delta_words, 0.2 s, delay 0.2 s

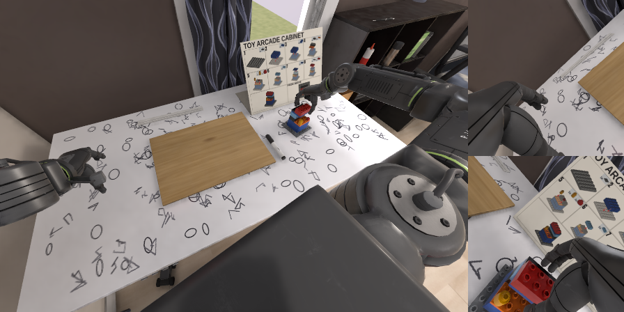R 285 461 569, 1 100 -1, -57 1 82, 53, tips 13 6 105, 20 72 105, 5 72 105, -8 33 55, -18 33 50. L -335 377 216, -7 99 16, 39 17 -90, 81, tips 12 8 104, 20 -86 105, 5 -87 105, -9 -34 55, -18 -33 50. Base. Head -33 55. Camera 1282, 0 82 58, 100 0 0

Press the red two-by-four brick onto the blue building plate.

R left 1 up 8 close 1t500500500i500500500m500500500r500501501l500500500 Lt500500500i500501500m500500500r500500500l500500500 B500500500
